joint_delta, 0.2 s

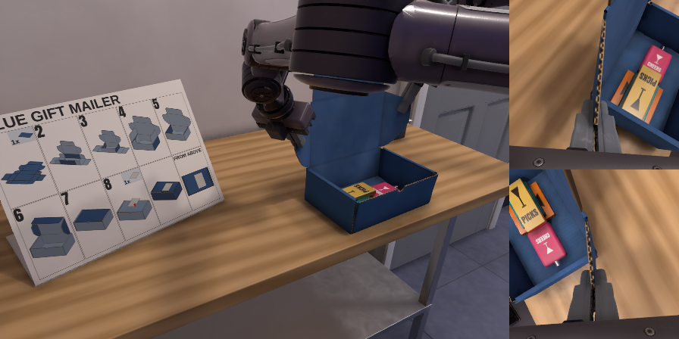R joints 107 41 -110 87 -59 21 -95, 589 -144 189, 15 36 -92, 84 -53 -7, 2. L joints 98 48 -109 78 -45 33 -116, 618 175 167, 17 -62 -77, -94 -34 7, 2. Torso joints 781. Base. Camera 52 712 498, 71 -53 -46, -59 -80 1

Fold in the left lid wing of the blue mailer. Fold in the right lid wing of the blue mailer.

R490511536577479385716498 L475575555656519302681498 B500500500
